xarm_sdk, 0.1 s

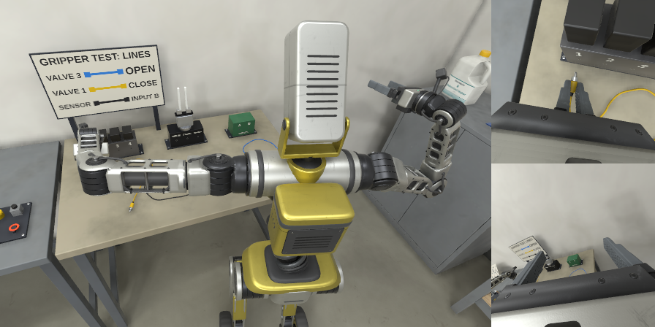R 299 -298 451, 88 47 -7, 45 -86 -24, 110. L 388 694 54, 38 27 -88, 27 -95 -18, 11. Base. Camera -490 242 860, 72 -12 -68, -10 -99 7
right.set_servo_cartesian([298.5, -298.2, 451.2, -106.6, -75.8, -45.7])
right.set_gripper_position(850)
left.set_servo_cartesian([388.5, 693.6, 54.2, -168.8, -25.8, 11.3])
left.set_gripper_position(85)
base.move(0.0, 0.0, 0.0)

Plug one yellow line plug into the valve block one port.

left.set_servo_cartesian([401.9, 697.4, 54.2, -168.8, -25.8, 10.8])
left.set_gripper_position(0)
base.move(0.0, -0.1, 0.0)
